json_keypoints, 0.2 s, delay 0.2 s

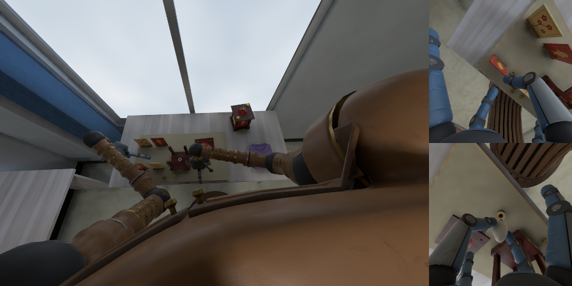R 414 -34 843, 0 0 -100, 31 95 1, 29, tips 0 -25 178, 118 0 176, 0 24 179, -118 0 176. L 576 396 971, 0 0 -100, 95 -31 0, 24, tips 0 22 179, 145 0 158, 0 -21 179, -145 0 158. Camera 94 -21 1847, 41 -15 -90, -35 -94 0
{"right": {"points": [413.7, -34.7, 963.5, 406.5, -57.6, 843.3, 421.7, -10.8, 843.6], "thumb": [0.0, -24.9, 178.5], "index": [118.3, 0.0, 176.0], "middle": [0.0, 23.9, 178.8], "ring": [-118.3, 0.0, 176.0]}, "left": {"points": [576.3, 396.0, 1090.7, 597.0, 389.5, 970.6, 555.5, 402.9, 970.7], "thumb": [0.0, 21.7, 178.6], "index": [145.5, 0.0, 157.8], "middle": [0.0, -21.5, 179.3], "ring": [-145.5, 0.0, 157.8]}}

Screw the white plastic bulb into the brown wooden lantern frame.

{"right": {"points": [435.2, -41.2, 995.3, 430.1, -57.3, 875.3, 440.7, -24.6, 875.4], "thumb": [0.0, -15.4, 173.7], "index": [116.1, 0.0, 177.2], "middle": [0.0, 11.4, 172.4], "ring": [-116.1, 0.0, 177.2]}, "left": {"points": [576.4, 396.0, 1090.6, 596.9, 389.6, 970.6, 555.9, 402.8, 970.6], "thumb": [0.0, 21.5, 178.9], "index": [145.6, 0.0, 157.6], "middle": [0.0, -21.3, 179.3], "ring": [-145.6, 0.0, 157.6]}}
